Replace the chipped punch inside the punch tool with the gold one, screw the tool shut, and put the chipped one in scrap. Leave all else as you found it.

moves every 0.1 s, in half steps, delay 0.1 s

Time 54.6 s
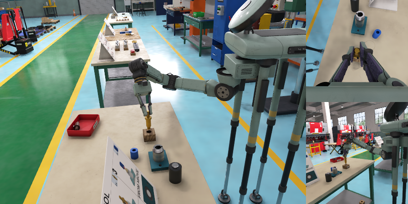C526 R487638504519578440405500469015e522639602

R505464482510516498500
R509436463520538495500e484416476
R517442437531568494500
R522476421533588495500
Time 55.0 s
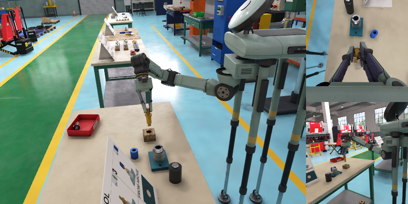C526 R489629497507585447400505494015e520625598

R523496412530602499500
R524498409523606502500
R523498412513606509500e503380408
R522498415504602518500e487430382
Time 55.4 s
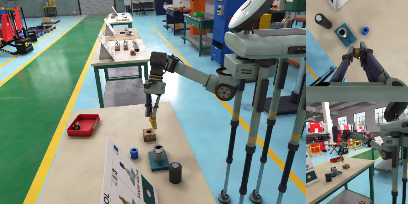C526 R494629479475592470422499563015e521598584

R523498412496604524500e469478355
R524500409489602529500e479482342
R521504417484590532500e500468354
R517506437483570530500
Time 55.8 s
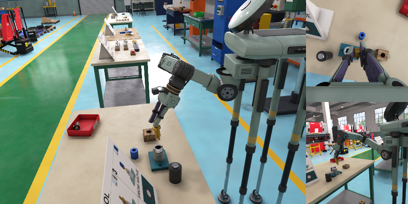C526 R498629462445583493481495598015e518592554

R512504464487542519500
R504502485494518510500
hold
hold
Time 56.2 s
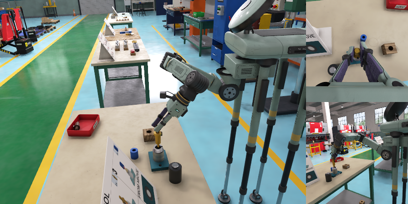C526 R499630457437577500500500600015e519589545

R501512502
R500526500
R500530500
R500526500
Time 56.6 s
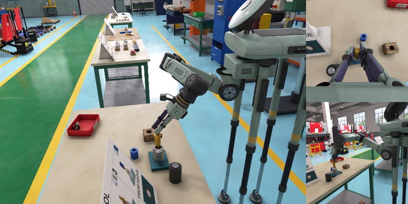C526 R499634457437577500500500600015e519591545

R501524502
R501522502
R502514499
hold
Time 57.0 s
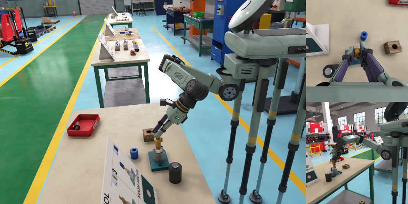C526 R499639457437577500500500600015e518592545

hold
R500498500499500498500
R500498500
R502506499
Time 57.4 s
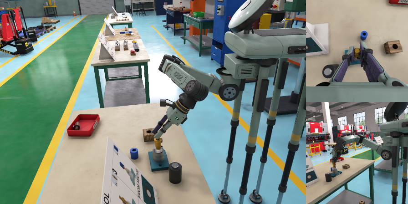C526 R499639457437578500500500600015e518593545

R502520499
R502530499
R502530499
R502524499
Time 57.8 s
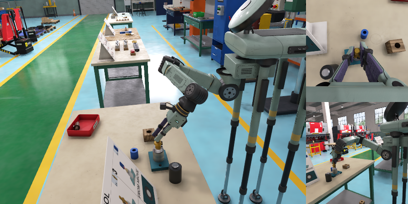C526 R499644457437578500500500600015e517595545

R500522500
R500516500
hold
R502502499
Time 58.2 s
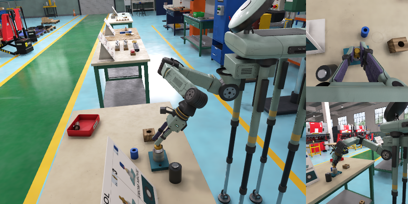C526 R499647457437578500500500600015e516596545

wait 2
R500504500500500500526
hold
R500502500
hold
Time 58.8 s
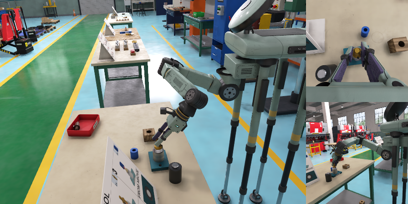C526 R500648457437578500500500600028e516596545

hold
hold
R502492499
R503478501
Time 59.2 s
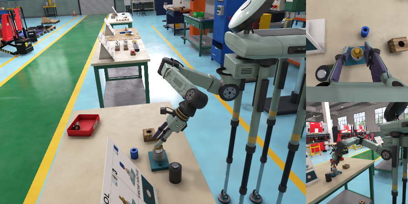C526 R500647457437578500500500600041e516596545

R506460499
R507446501
R489446510500488500521e503490530
R452458525496464502500e483532581
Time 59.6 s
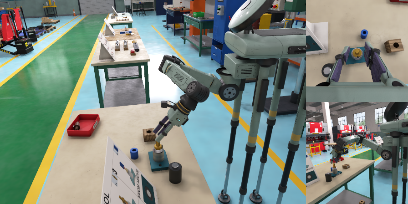C526 R500637457437578498497500600042e517592547

R416480542494444507500e476564631
R393502555493430514500e486582663
R402536551495434518500
R428574539495450518500
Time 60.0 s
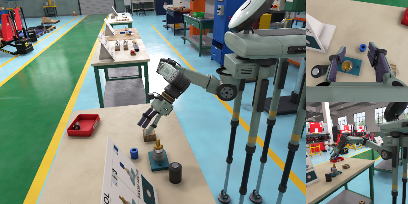C526 R482637467439573469456501590062e514607575

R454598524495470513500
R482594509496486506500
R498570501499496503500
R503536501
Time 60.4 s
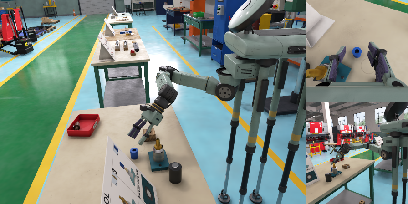C526 R476655470440568459444500583062e515621585

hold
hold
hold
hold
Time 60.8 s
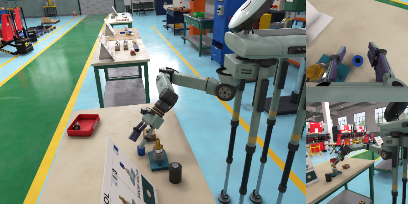C526 R476656470439568459444500583062e514621585

hold
hold
R516502515506472495503
R532502531511442490503
